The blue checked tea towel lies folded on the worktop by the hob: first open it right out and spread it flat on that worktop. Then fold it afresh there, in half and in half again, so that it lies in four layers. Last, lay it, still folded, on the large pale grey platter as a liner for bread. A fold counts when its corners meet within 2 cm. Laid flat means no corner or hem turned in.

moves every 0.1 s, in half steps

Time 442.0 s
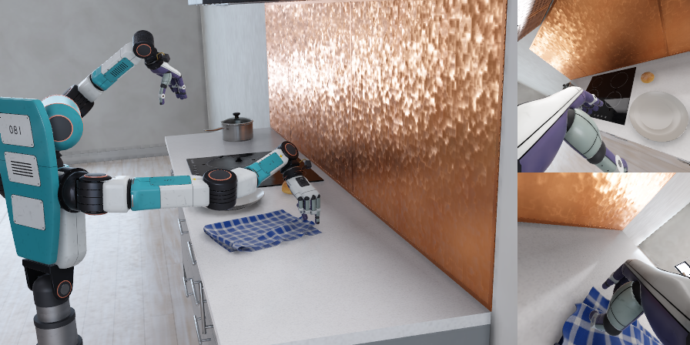C515 R535667722503600495553494416024t515519622i515580623m507536587r492531578l482532570e468628682 L424576793500600500444500417093t515510622i521397619m504395623r487394619l472398598e342575781

R502508508t500501500i500502500m500501500r500500499l500501501
R501518504500498500500i500502500m500501501
R499526503i499501500r500500501
R501526502i499501500l500500501
R499516503e498502501
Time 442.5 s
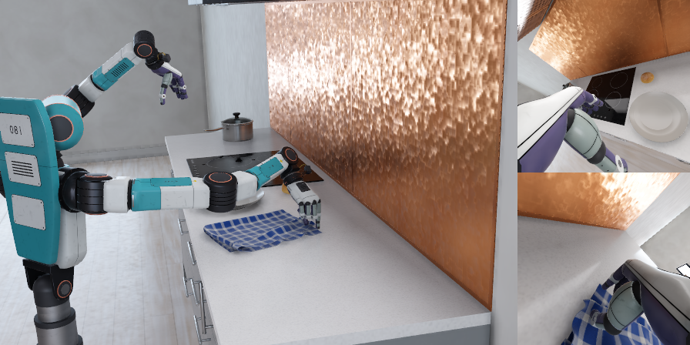C515 R536672723503600495555494417022t515520622i515578623m507537587r492531578l482532571e467630683 L424576793500600500444500417093t515510622i521397619m504395623r487394619l472398598e342575781

Rt500501500i500500499e500496500
Rt500502501i500496500
R498502501t500503501i500492500
R497500503t500504500i500495500
R497502503t500504500i500494500
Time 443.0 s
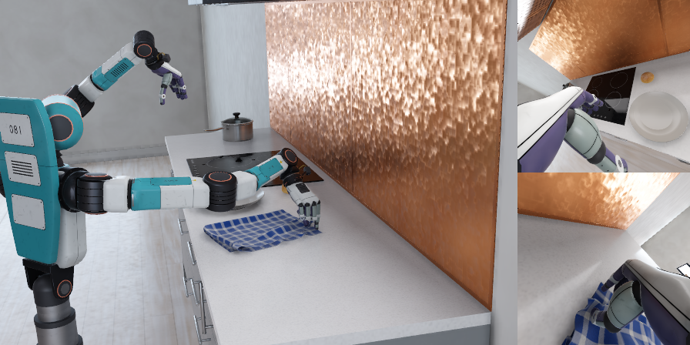C515 R535672724503600495555494417016t515523622i515573623m507537587r492531578l482532571e467630683 L424576793500600500444500417093t515510622i521397619m504395623r487394619l472398598e342575781

R497502503t500504500i500495500
R496502506t501505499i501491499m500499499r500500498l501500499
R496502506t500500499i500497500m500499500r500500499l501500500
R497502503t500502500i500497499
R497500503t500502501i500498500
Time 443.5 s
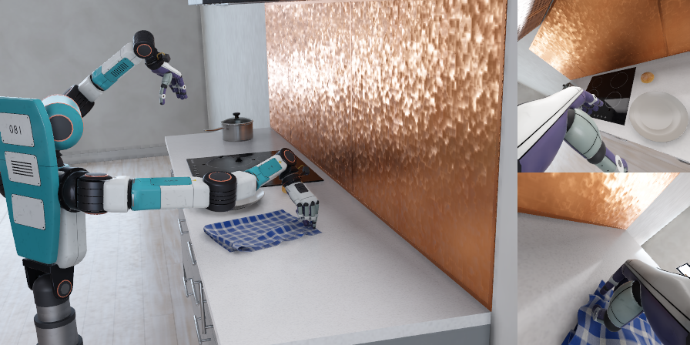C515 R534673725503600495555494417007t515529621i515565623m507536587r492531578l482532570e467630684 L424576793500600500444500417093t515510622i521397619m504395623r487394619l472398598e342575781

R496500506i500498500
R496500506t500503501i500500501
R496500506t499503501i500498500
R496500506t500503500i501496499
R497502503t500503500i501495499
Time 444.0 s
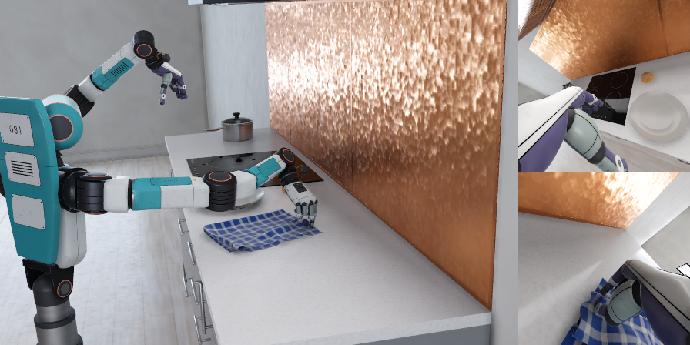C515 R533673727503600495555494417000t515536622i516562622m507536587r492531578l482532570e467630685 L424576793500600500444500417093t515510622i521397619m504395623r487394619l472398598e342574781

R497502503t500503500
Ri499504501
Rt500502501
Rt499502501i499503501
Rt499503500i500497499
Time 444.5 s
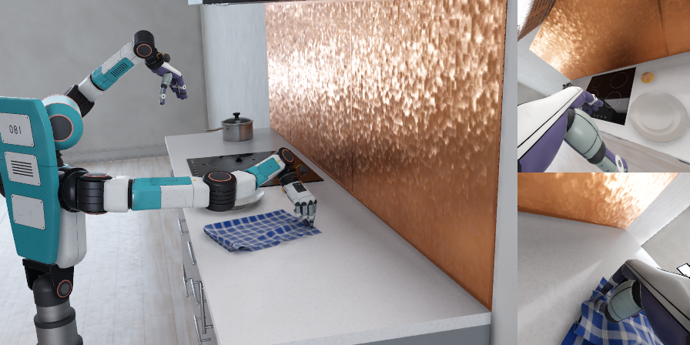C515 R533673728503600495555494417000t515539622i516564622m507536587r492531578l482532570e467630686 L424576793500600500444500417093t515510622i521397619m504395623r487394619l472398598e342574781

Rt500504500i501496499
Rt499505500i500499500
Ri499504501
Rt499506499
Rt499507499i500499500m500499499
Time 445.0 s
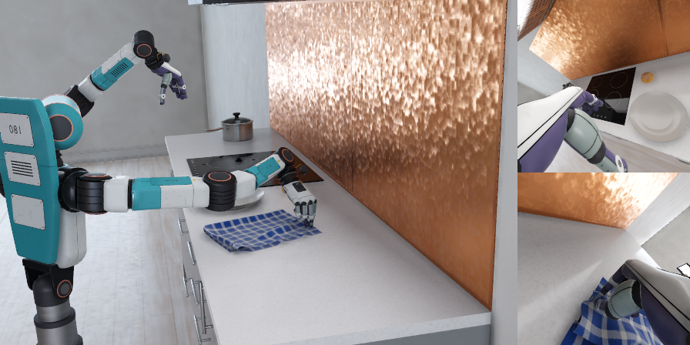C515 R533672728503600495555494417000t516540623i516564622m506537588r492531578l482532570e467630686 L424576793500600500444500417093t515510622i521397619m504395623r487394619l472398598e342574781

Ri501496499
Ri501495499
hold
R499500498t499507498i499504501
hold
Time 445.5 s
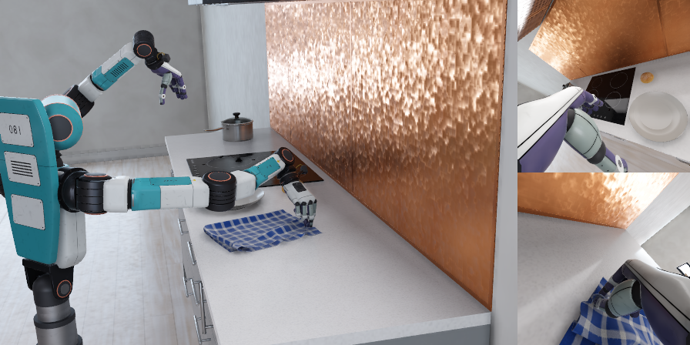C515 R533672727503600495555494416000t516541624i516560622m506538588r492531578l482532570e467630685 L424576793500600500444500417093t515510622i521397619m504395623r487394619l472398598e342575781

Ri499503500
Rt499506498i500497499
R501500502i500499500
R500500500t499503499i500503501
Ri500503501
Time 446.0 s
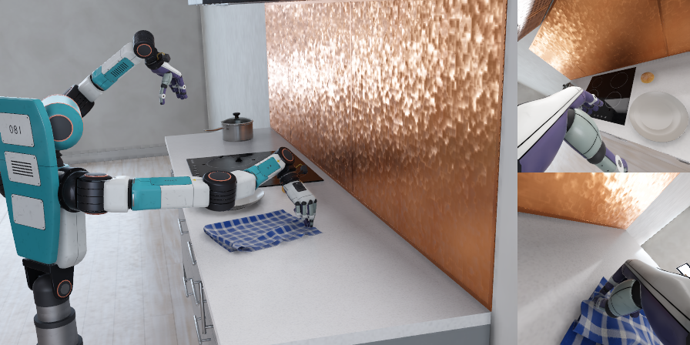C515 R533672728503600495555494417000t516542624i516563622m506538588r492531578l482532570e467630686 L424576793500600500444500417093t515510622i521397619m504395623r487394619l472398598e342575781

R499500496i500499500 L501500497
R499500496t499503498i500496499
Ri501495499
Rt499502499
Rt499491499i500502501
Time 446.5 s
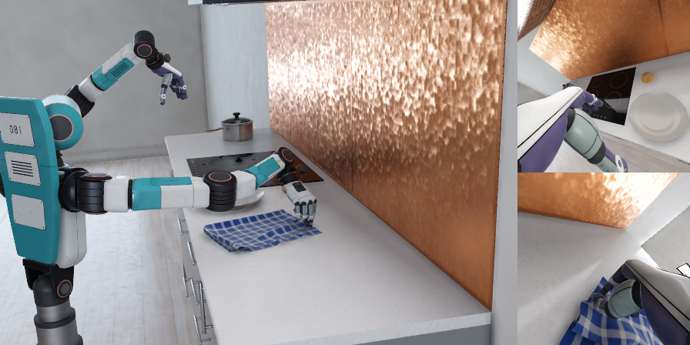C515 R533672727503600495555494417000t516542623i517559622m506537587r492531578l482532570e467630685 L424576793500600500444500417093t515510622i521397619m504395623r487394619l472398598e342575781

Rt498488499i499504501
Rt498488498
R500498500t498491499
Rt499501500i500499500
Rt500504501i500495499
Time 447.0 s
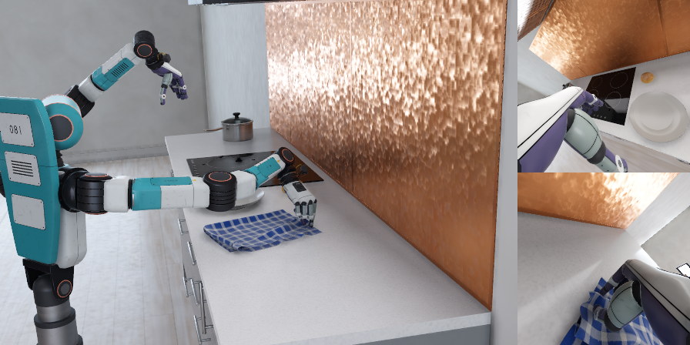C515 R533672727503600495555494417005t514529621i516563622m506536587r492531578l482532570e467630685 L424576793500600500444500417093t515510622i521397619m504395623r487394619l472398598e342575781

Ri501495499
Rt501504500i501496499
Rt500505500i500498499
hold
Rt500504500i499507501
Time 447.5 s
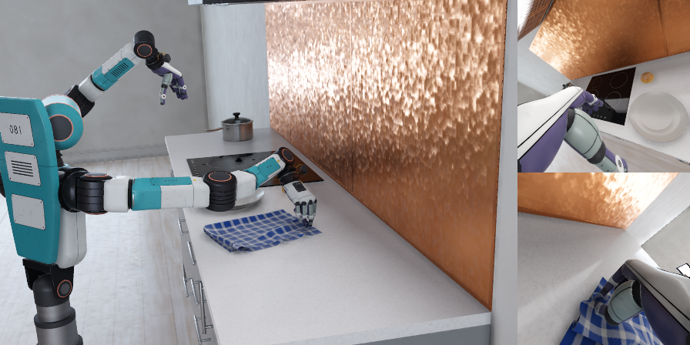C515 R533672727503600495555494417000t515537622i517557621m506536587r492531578l482532570e467630685 L424576793500600500444500417093t515510622i521397619m504395623r487394619l472398598e342575781

Rt501504500i499508502
Rt500504500i499507502
Rt500505500i499502501
Rt500505500i500498500
Rt500506499i501495499
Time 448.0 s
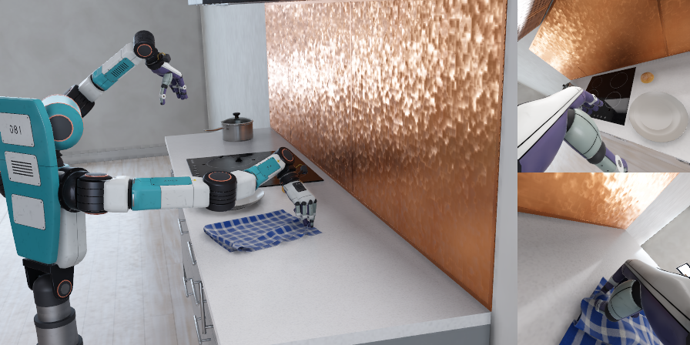C515 R533672727503600495555494417000t515539623i515565623m506537587r492531578l482532570e467630685 L424576793500600500444500417093t515510622i521397619m504395623r487394619l472398598e342575781

Rt500506499i501495499
Rt500507499i500498500 L497498499
Ri500503501
Rt499507499 L500500500
Ri500499500 L502500499
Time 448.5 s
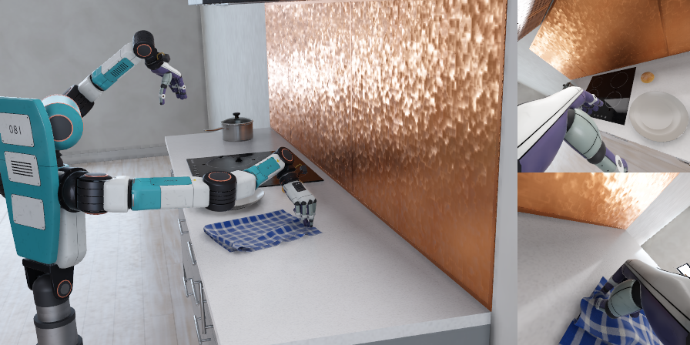C515 R533672728503600495555494417000t516541624i516562622m506538588r492531578l482532570e467630685 L424576793500600500445500417093t515510622i521397619m504395623r487394619l472398598e342575781

Ri500496499
Ri500495499
hold
hold
R498500501i500498500
Ri500497499
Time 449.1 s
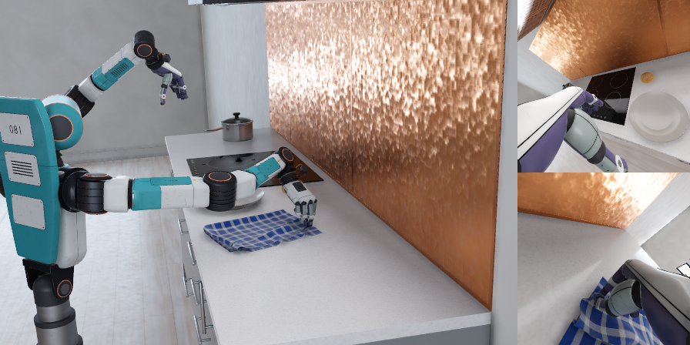C515 R533672727503600495555494416000t516541624i516558621m506538588r492531578l482532570e467630685 L424576793500600500444500417093t515510622i521397619m504395623r487394619l472398598e342575781

hold
Rt499505498i500497500
Ri500501500
Ri500499500
Rt499504498i500497499
Ri501496499
hold
Rt499504498i500498499
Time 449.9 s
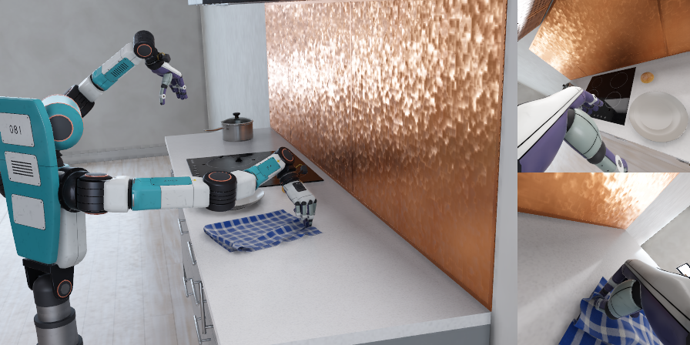C515 R533672727503600495555494417000t516540624i517555621m506537587r492531578l482532570e467630685 L424576793500600500444500417093t515510622i521397619m504395623r487394619l472398598e342575781

Ri500497499
Rt499503499i500498500
Rt499503499i500501501
Ri500499500
Ri500496499
hold
Ri501496499
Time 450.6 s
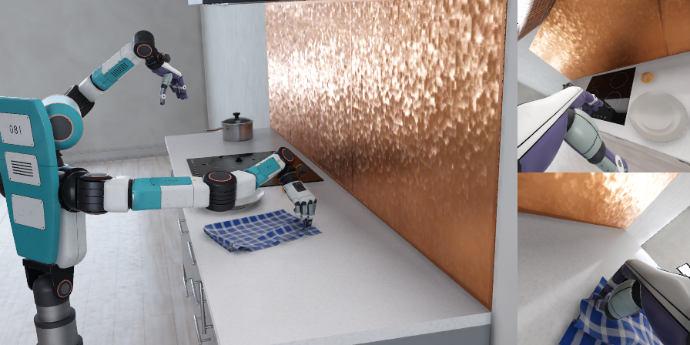C515 R533672727503600495555494417000t516539623i517554620m506537587r492531578l482532570e467630685 L424576793500600500444500417093t515510622i521397619m504395623r487394619l472398598e342575781

Ri501496499
Ri501496499
Ri500496499
Rt500506497i500497499
Rt500511496i501493498m500498497r500499498l501500498
Rt501515494i502489496m500498496r500499496l501499496
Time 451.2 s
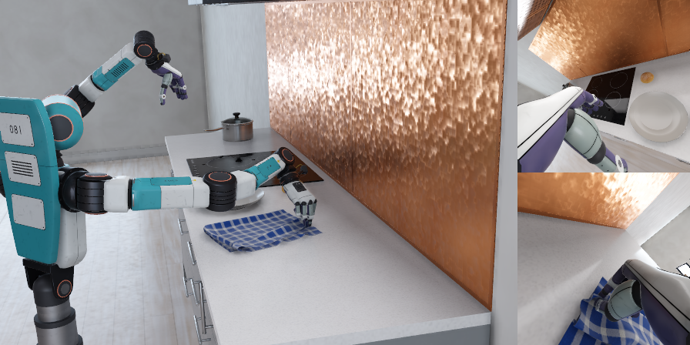C515 R533672727503600495555494416000t516539623i517552620m506536586r492531577l482532569e467630685 L424576793500600500444500417093t515510622i521397619m504395623r487394619l472398598e342575781

Rm500498496r500499496l502499496 L497498499
R500500500m500498496r500499496l502499496
R501500502m500498496r500499496l502500496
Rm500498496r500499496l501499496
Rm501498496r500499496l501499496
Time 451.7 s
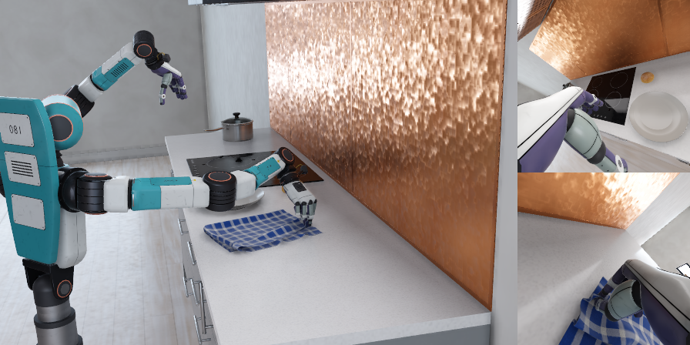C515 R533672727503600495555494417000t516540623i518552620m506535583r492529571l484530562e467630685 L424576793500600500444500417093t515510622i521397619m504395623r487394619l472398598e342575781

Rm501498496r500499496l500500497
Rm500498496r500499496l500500498
Rm500498496r500499496l500500498
Rr500500496l500501498
Rm501499496
Rm501499496r500500497l500501499
Rm500499496r500500497
Rm500499496
Rm500499496
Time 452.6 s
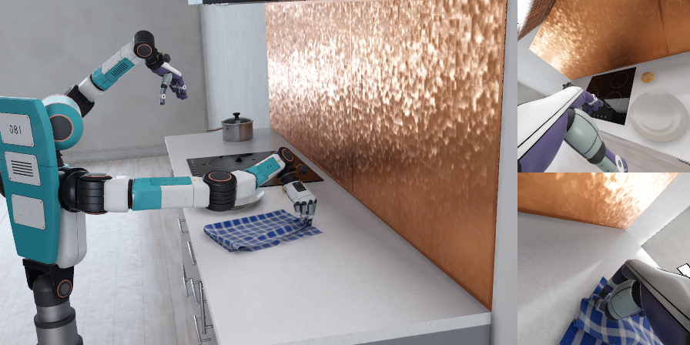C515 R533672728503600495555494417000t516540623i518552620m506534578r492528564l483531556e467630686 L424576793500600500445500417093t515510622i521397619m504395623r487394619l472398598e342575781

Rm500499496
R498500494m500499496
R498500492m500499496
Rm501499496
Rm501499496 L500498500
Rm500499496
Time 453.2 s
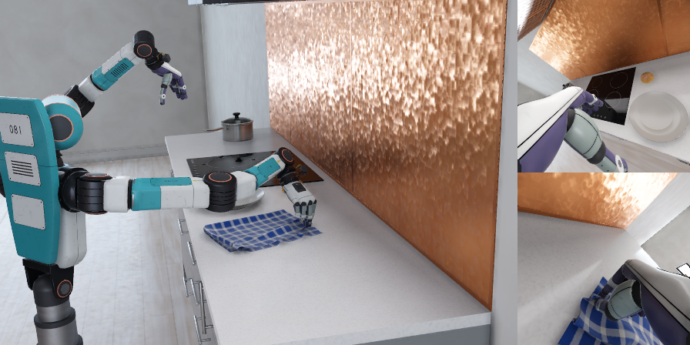C515 R533672727503600495555494417000t516540623i518552620m507533573r492528564l483531556e467630684 L424576793500600500444500417093t515510622i521397619m504395623r487394619l472398598e342575781

hold
R501498496
R502494487
R505492477
R505492471
